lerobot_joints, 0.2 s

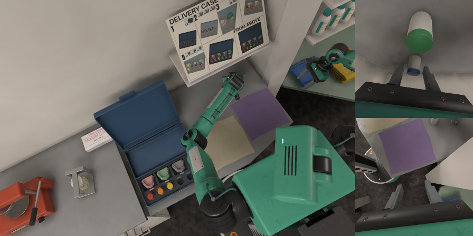R joints 80 94 -89 119 -72 68 -60, 422 -423 191, 7 42 -91, 98 -18 0, 52. L joints 55 -5 -72 65 24 -63 44, 692 -186 40, 55 -25 -80, 43 91 0, 44. Torso joints 734. Base. Camera 56 272 1365, 39 -5 -92, -43 -89 -14
{"right_j1.pos": 79.9, "right_j2.pos": 93.5, "right_j3.pos": -88.9, "right_j4.pos": 119.3, "right_j5.pos": -72.3, "right_j6.pos": 68.0, "right_j7.pos": -59.5, "right_grip.pos": 47, "left_j1.pos": 54.8, "left_j2.pos": -5.2, "left_j3.pos": -72.1, "left_j4.pos": 65.0, "left_j5.pos": 24.4, "left_j6.pos": -63.4, "left_j7.pos": 44.3, "left_grip.pos": 40, "t1.pos": 733.5, "forward.pos": 0.0, "left.pos": 0.0, "turn_left.pos": 0.0}

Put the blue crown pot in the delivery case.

{"right_j1.pos": 79.9, "right_j2.pos": 93.5, "right_j3.pos": -88.9, "right_j4.pos": 119.3, "right_j5.pos": -72.3, "right_j6.pos": 68.0, "right_j7.pos": -59.5, "right_grip.pos": 47, "left_j1.pos": 54.8, "left_j2.pos": -5.2, "left_j3.pos": -72.1, "left_j4.pos": 64.9, "left_j5.pos": 24.4, "left_j6.pos": -63.4, "left_j7.pos": 44.2, "left_grip.pos": 40, "t1.pos": 733.5, "forward.pos": 0.0, "left.pos": 0.0, "turn_left.pos": 0.0}
